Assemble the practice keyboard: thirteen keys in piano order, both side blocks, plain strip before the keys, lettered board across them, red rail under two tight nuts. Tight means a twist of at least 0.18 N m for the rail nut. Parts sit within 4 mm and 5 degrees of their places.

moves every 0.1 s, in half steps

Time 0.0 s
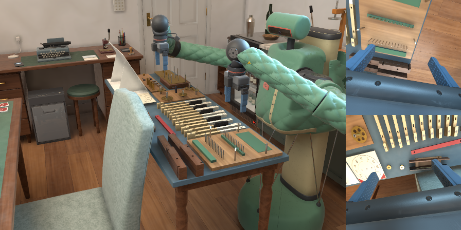C524 R483621684500600500535500406110e499620797 L558629565500600500535500406110e659628513

R501498503 L501496503
R501492503 L501490503
R503478504e497488492 L501478503e491486500
R503462504e497470492 L503462504e491468500
R503450504e497460492 L503450504e491458500
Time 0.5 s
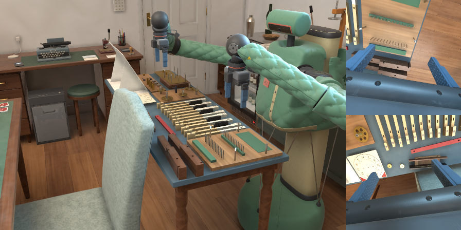C524 R483615685500600500535500406110e499615797 L558623565500600500535500406110e659624513

R503446504e497458489 L503444504e488458501
R502448501e497458489 L501446503e488458501
R500454500e497460492 L501452503e490458502
R501462503e497466492 L501460503e491464500
R501462503e496468494 L501462503e491466500
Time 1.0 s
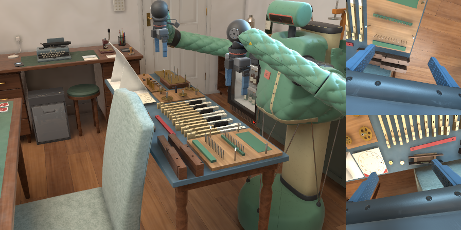C524 R483603684500600500535500406110e499603797 L558611565500600500535500406110e659612513

R501474503e497476496 L501474503e496470500
hold
hold
R501496503
hold
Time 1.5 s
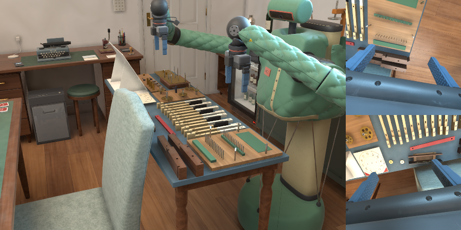C524 R483601684500600500535500406110e499600797 L558609565500600500535500406110e659608513

hold
R505498503
R513516491
R536552469501502503500e492516480
R566594446502502505500e490520475
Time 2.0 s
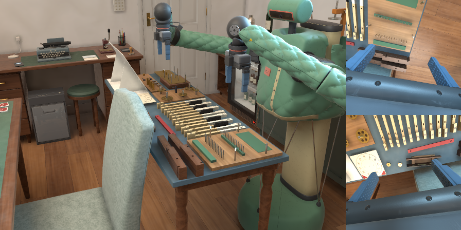C524 R488609679499600501534501406110e498601796 L558609565500600500535500406110e659608513

R595628436e489528469
R619650439e488536462
R627644453e489534465
R621626470497498496500e490534470
R598594487496498494500e494528477
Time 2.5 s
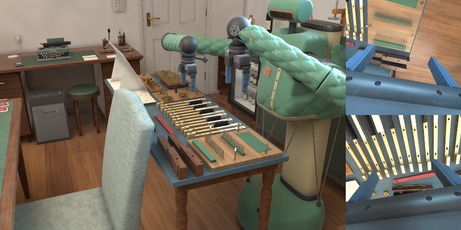C524 R519646665498600501535501406110e496607788 L558609565500600500535500406110e659608513

R560554497e497516485
R524518501
hold
hold
hold
hold
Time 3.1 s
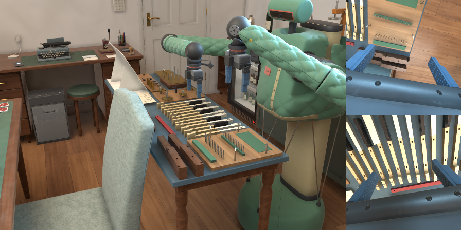C524 R524651665500600500535500406110e495609787 L558609565500600500535500406110e659608513

hold
R503496504
R502494505
hold
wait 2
R504510502500500500460
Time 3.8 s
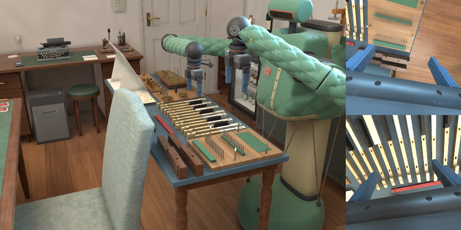C524 R524650665500600500535500406110e495609787 L558609565500600500535500406110e659608513

R504526502500500500460
R502552501500500500460
R501574503498500499460
R501582503498500499460
R503580504500500500479
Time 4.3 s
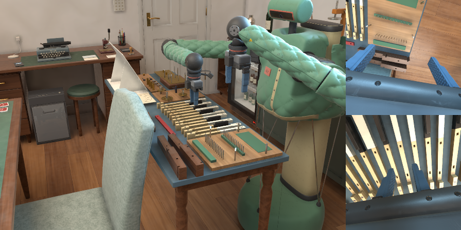C524 R524664665500600500535500406035e495618788 L558609565500600500535500406110e659608513

R504558502e499532493
R502534501e499518497
R501514503
hold
R501498503
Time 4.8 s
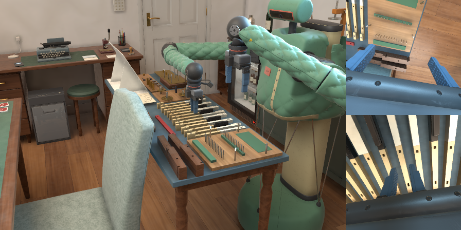C524 R524676665500600500535500406025e495623788 L558609565500600500535500406110e659608513

hold
hold
R500502500
R500508500
R501516503
R501522503
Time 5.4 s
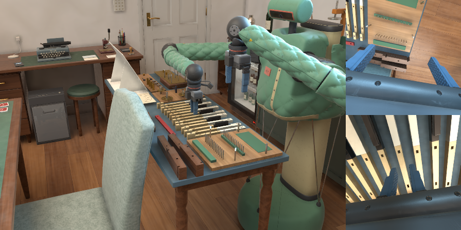C524 R524678665500600500535500406025e495624788 L558609565500600500535500406110e659608513

R501524503
R501524503
R501520503
R502512501
R502504501
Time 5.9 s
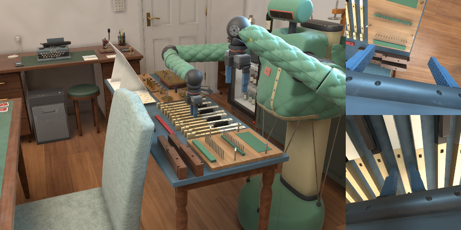C524 R524684665500600500535500406025e495628788 L558609565500600500535500406110e659608513

hold
R501498503500500500475
hold
hold
hold
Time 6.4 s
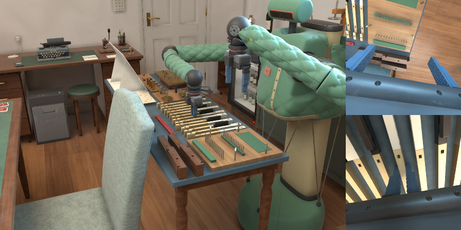C524 R524685665500600500535500406012e495628788 L558609565500600500535500406110e659608513

hold
hold
R501484503 L504486497
R501468503 L508476488500496500500e502490501
R503444499 L519472467500490500500e524478501
R505424494 L529472443499484502500e547474501
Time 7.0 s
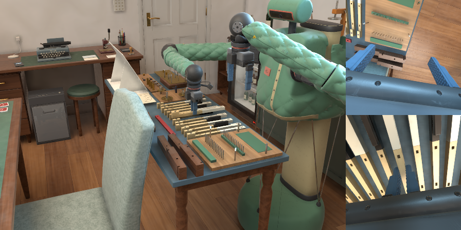C524 R524678665500600500535500406012e495624787 L560605561501600500539500408110e663605513

R513418475 L537478422499482502500e555484501
R518420451 L542486409500478500500e560494501
R527442426 L541494406500476500500e559494503
R531466413 L540496408498478499500e555498503
R535484410 L539496410498478499500e547498504
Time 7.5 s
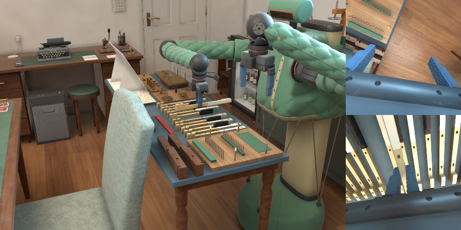C524 R529661649500600501535501406012e493615769 L570603536500600500556500417110e681603513

R536492408 L541496411499476502500e546498506
R535496410 L543494412499478502500e544496507
R537496406 L544494410498478499500e538500506
R537496406 L541494411498478499500e527500505
R536498404 L540496408498476499500e529498506
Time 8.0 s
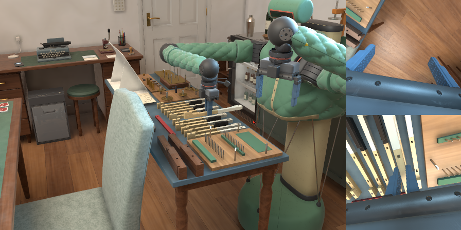C524 R539661620501600501535501406012e494614740 L582603507500600501574500433110e694603515

R535496405 L539496410497476501500e524494506
R536496408 L540494413497478501500e518494505
R537496406 L540494417498478499500e512494504
R536496408 L534496430498482499500e504492502
R536496408 L524494449497488501500e502496501
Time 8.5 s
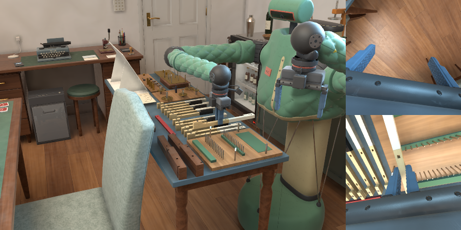C524 R548661596501600501535501406012e501613713 L591603486500600500585500448110e701602516

R535496405 L515494471498492499500e496494500
R534498407 L507494490
R535498405
R536498408 L501494503499500502500
R534502412
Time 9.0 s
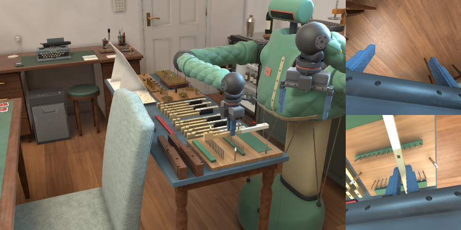C524 R558661567501600501535501406012e514612688 L593603481500600500587500451110e701602517

R527512430 L502496505
R517520453
R509524478
R503522495497500501500
R501510503
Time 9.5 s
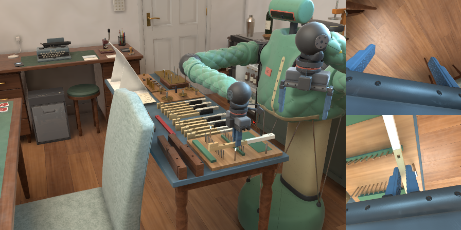C524 R561667557500600500535500406012e521615678 L593603482500600500587500451110e701602517

hold
hold
hold
R501498503
L500494504
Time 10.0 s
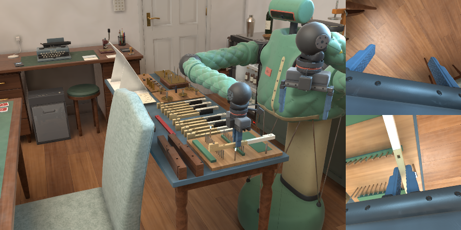C524 R561668557500600500535500406012e521615678 L593603482500600500587500451110e701602517

L501492507
hold
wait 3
R501498503 L501496503
R499502502
R499504502
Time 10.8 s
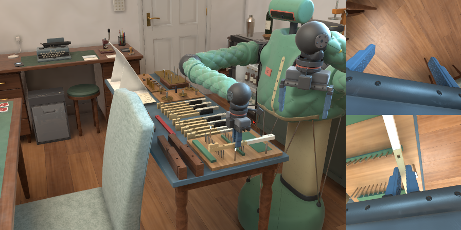C524 R561668557500600500535500406012e521615678 L593602482500600500587500451110e701602517

R501506503
R503506504
R503506504
R501506503
R501508503
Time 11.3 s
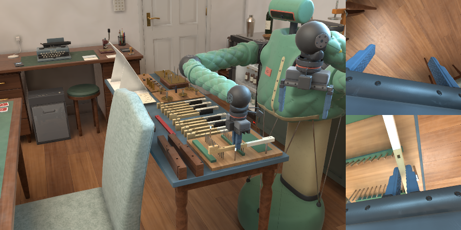C524 R561671557500600500535500406012e521617678 L593602482500600500587500451110e701602517

R501506503
R501506503
R501506503
R501506503
R501506503
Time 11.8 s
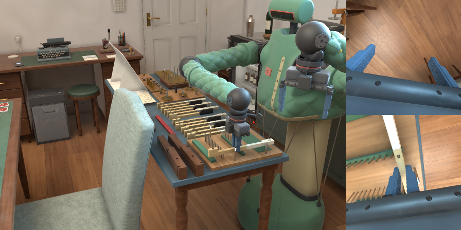C524 R561673557500600500535500406012e521618678 L593602482500600500587500451110e701602517

R502506501
R504506502
R503506504
R501508503
R501506503
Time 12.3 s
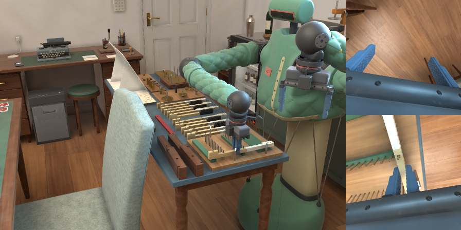C524 R561676557500600500535500406012e521620678 L593602482500600500587500451110e701602517

hold
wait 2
R501496503500500500515
R501496503500500500505
hold
hold
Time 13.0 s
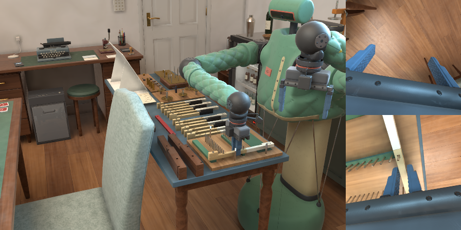C524 R561677557500600500535500406017e521620678 L593602482500600500587500451110e701602517

R501492503
R501480503
R501462503
R501444503
R500440509
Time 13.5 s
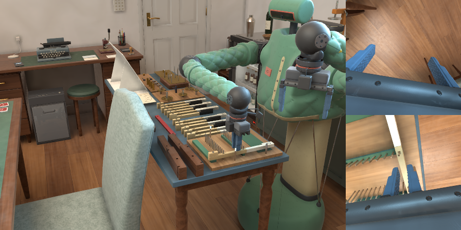C524 R561672557500600500535500406017e521616678 L593602482500600500587500451110e701602517

R494454521
R484472544
R475484570
R466490593500500500508
R463494603
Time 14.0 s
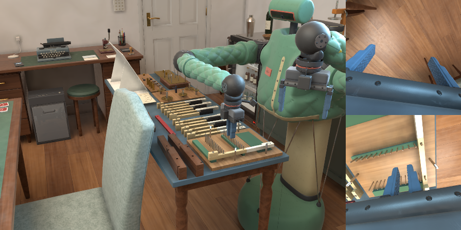C524 R556663571500600499535500406017e512613691 L592602482500600500587500451110e701602517

R462496604
R463498603
R463498603
R464498605
R462498604
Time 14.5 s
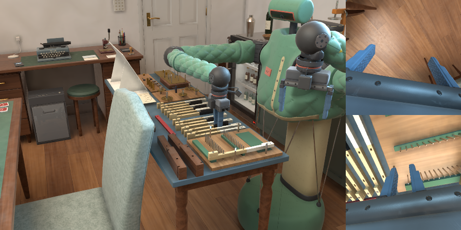C524 R546663599500600499535499406025e500613717 L593602482500600500587500451110e701602517

R462498606
R462498604
R462498604
R462498604
R462498606
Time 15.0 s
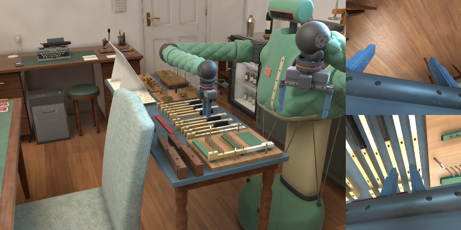C524 R535663627500600499535499406025e493614747 L593602482500600500587500451110e701602517

R462502604
R464508601
R466520593
R472540578
R480552557
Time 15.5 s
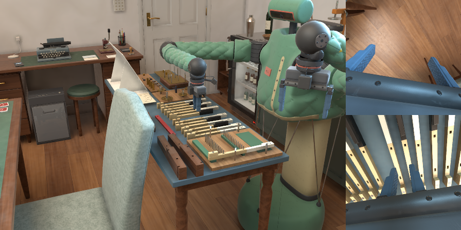C524 R526668653500600499535499407025e493619775 L593602482500600500587500451110e701602517

R492544529
R499528511e501510498
Re499504493
R502500501
hold
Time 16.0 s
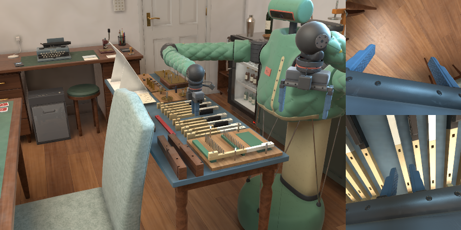C524 R525675656500600500535500406025e494622779 L593602482500600500587500451110e701602517

hold
R501502503
R501510503
R501518503
R501522503
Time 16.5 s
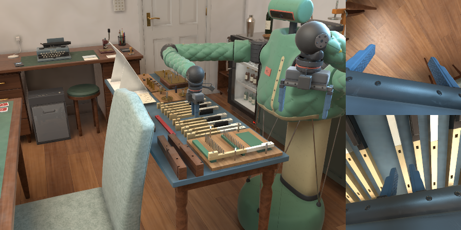C524 R525678656500600500535500406025e494624779 L593602482500600500587500451110e701602517

R502524501
R502524501
R501518503
R501512503
hold
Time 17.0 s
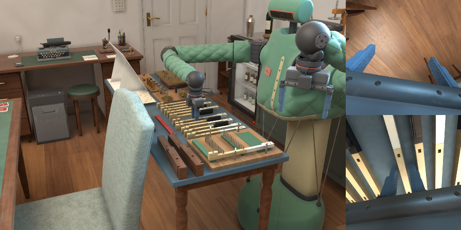C524 R525684656500600500535500406025e494627779 L593602482500600500587500451110e701602517

R501500503
R501498503500500500475
hold
hold
hold
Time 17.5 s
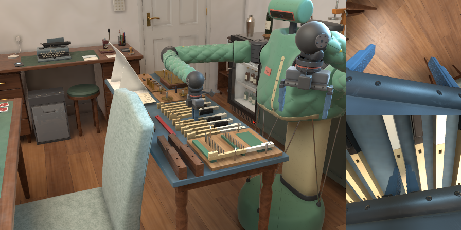C524 R525685656500600500535500406012e494627779 L593602482500600500587500451110e701602517

hold
hold
R501484503
R502468501
R504444497
R506426488
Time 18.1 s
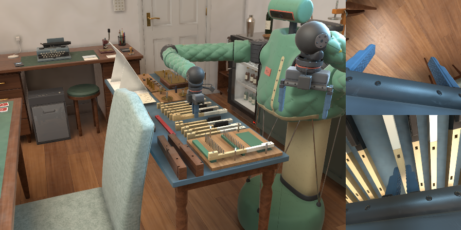C524 R525676655500600500535500406012e494624778 L593602482500600500587500451110e701602517

R515420465
R523428442e494460423 Le494494499
R530450423e496466406
R536470413e500482394
R537484406e505498384
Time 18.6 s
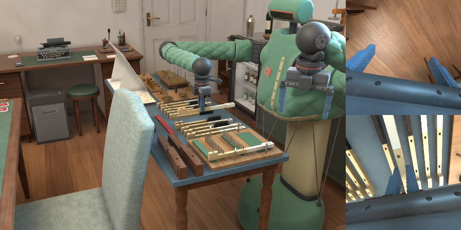C524 R532662636500600501535500406012e493614758 L593602482500600500587500451110e701603517

R536492408e509502390
R538498407
R537496409
R537496405
R537498405
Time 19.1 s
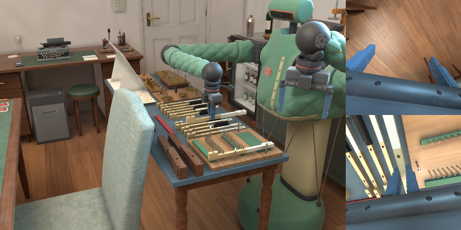C524 R542662609500600501535500406012e496614730 L593602482500600500587500451110e701602517

R537498406
R537496405
R537496405
R537498406
R537498406
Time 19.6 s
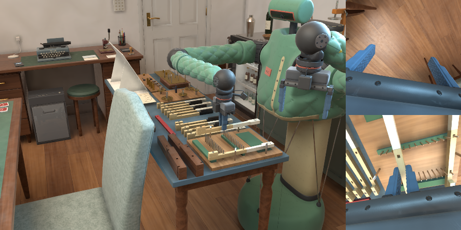C524 R551662582501600501535500406012e506613703 L593602482500600500587500451110e701602517

R536500408
R533508418
R528514431
R517518457
R506518483
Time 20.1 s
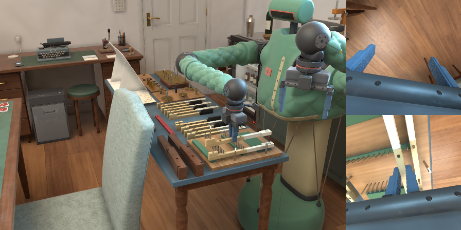C524 R558666564500600501535500406012e516614684 L593602482500600500587500451110e701602517

R501510498
R500502504
hold
R501496503
hold
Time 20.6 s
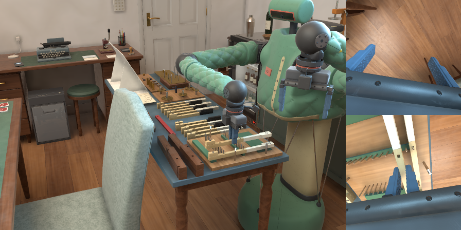C524 R558668564500600500535500406012e517615684 L593602482500600500587500451110e701602517

R501498503
R501500503
R501504503
R501506503
R501506503
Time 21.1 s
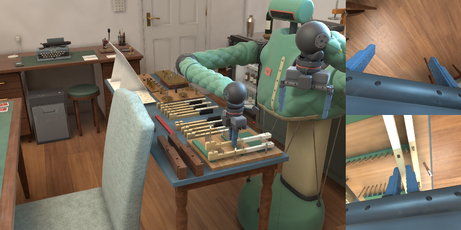C524 R558669564500600500535500406012e517616684 L593602482500600500587500451110e701602517

R501506503
R501506503501500498500
R501506503502498496500
R501506503502498496500
R501506503500500496500
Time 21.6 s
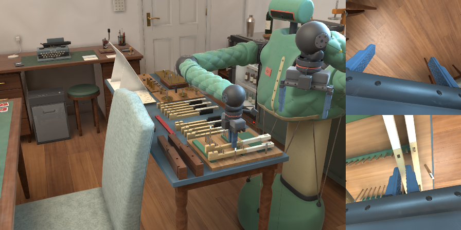C524 R558672564502600501536500407012e517618684 L593602482500600500587500451110e701602517

R501508503
R501508503500500500500
R503506504
R503506504
R501506503
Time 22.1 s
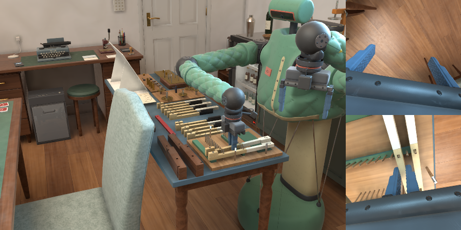C524 R558675564503600501536500407012e517620684 L593602482500600500587500451110e701602517

R501506503499500502500
R501506503497500505500
R502504501497502505500
R502500501498502504500
R501498503
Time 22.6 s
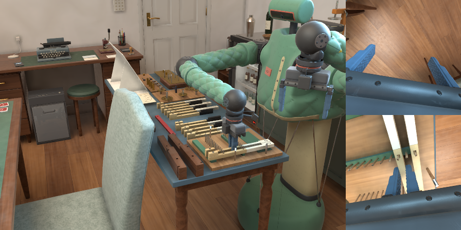C524 R558677564500600500535500406012e517620684 L593602482500600500587500451110e701602517

hold
hold
R501498503500500500514
R501496503500500500505
hold
hold
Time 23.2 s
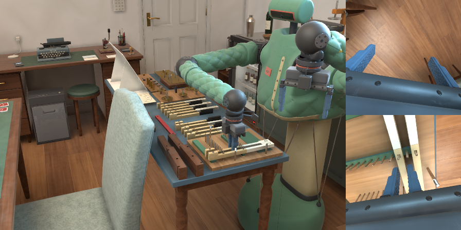C524 R558677564500600500535500406017e517620684 L593602482500600500587500451110e701602517

hold
hold
R501492503
R501480503
R500464509
R496446521
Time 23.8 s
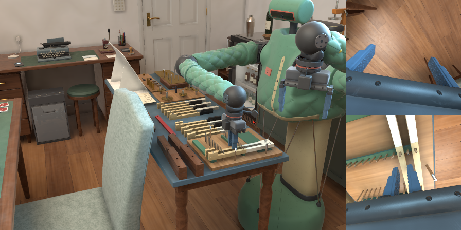C524 R558672565500600500535500406017e516618684 L593602482500600500587500451110e701602517

R488442541
R479452568
R472470587500500500509
R470484595
R471492597
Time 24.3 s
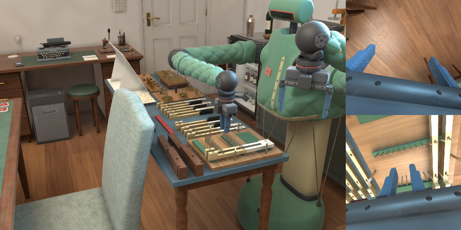C524 R551663585500600499535499406026e507613701 L592602482500600500587500451110e701602517

R471496597
R471500597
R471504597
R472510591
R475516579
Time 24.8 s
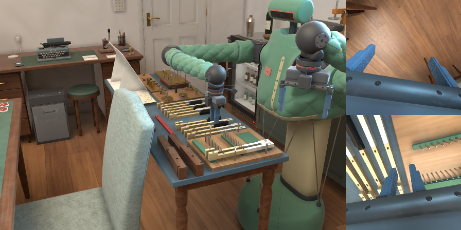C524 R543665610500600499535499406026e497614725 L593602482500600500587500451110e701602517

R483530559
R493544532
R499544511
R501534503
R501520503
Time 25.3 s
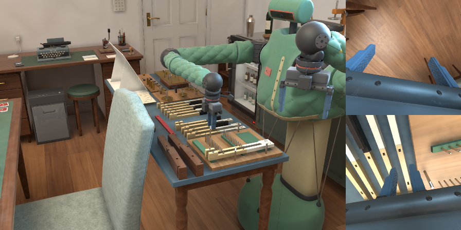C524 R542675615500600500535500406026e495620733 L593602482500600500587500451110e701602517

hold
hold
hold
hold
R500504500
R500510500
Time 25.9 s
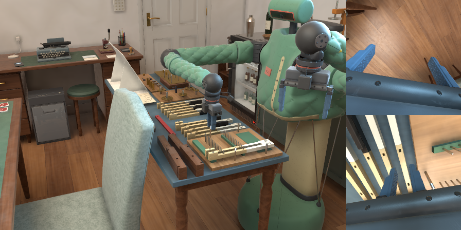C524 R541676615500600500535500406026e495621733 L593602482500600500587500451110e701602517

R502516501
R501520503
R501524503
R501524503
R503520504
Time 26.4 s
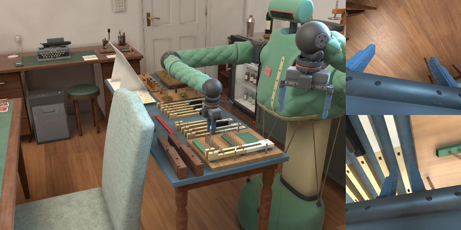C524 R541682615500600500535500406026e495624733 L593602482500600500587500451110e701602517

R501512503
R501504503
hold
R502496501500500500474
R502496501
